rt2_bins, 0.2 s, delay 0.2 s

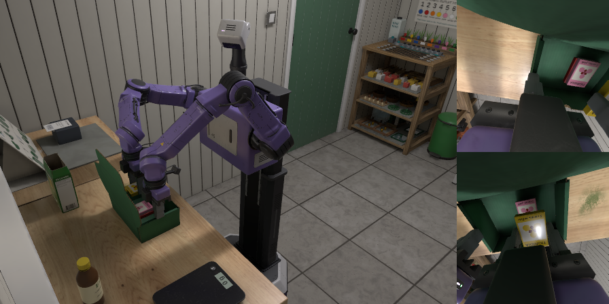R 505 9 121, -1 -2 -100, 1 -100 2, 54. L 502 154 88, 0 0 -100, 2 -100 0, 0. Base. Camera 903 1035 904, -53 -67 -52, -79 61 1

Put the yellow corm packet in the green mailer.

0 129 128 113 128 128 128 129 128 128 128 128 128 128 255 128 128 128
